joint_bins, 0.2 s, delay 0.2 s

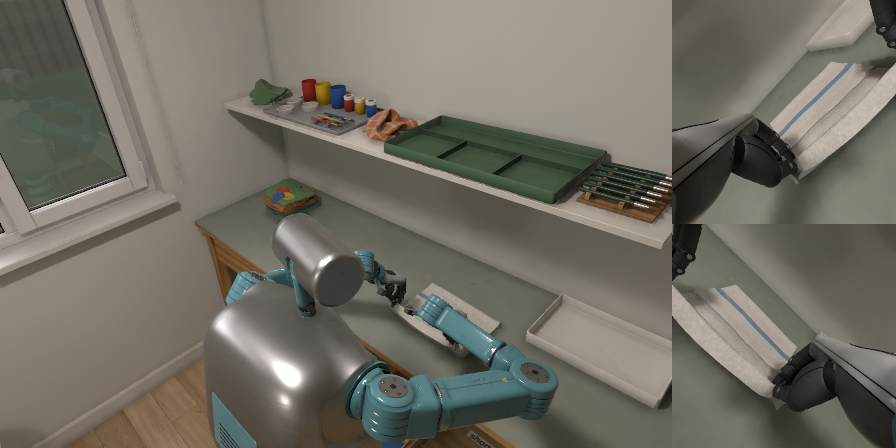R joints 88 33 -87 119 40 -88 85, 511 -92 879, 2 0 -100, 100 0 2, 0, tips 15 43 122, 21 55 125, 4 53 124. L joints 59 35 -51 119 31 -92 52, 527 141 878, 2 0 -100, -99 12 -2, 0, tips 17 -42 123, 21 -56 125, 3 -50 123. Torso joints 232. Base. Camera -303 -621 1875, 54 66 -52, 74 -67 -9

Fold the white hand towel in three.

132 122 134 102 139 137 109 0 128 128 128 128 128 128 128 128 128 141 117 129 100 134 132 115 0 128 128 128 128 128 128 128 128 128 128 128 128 128
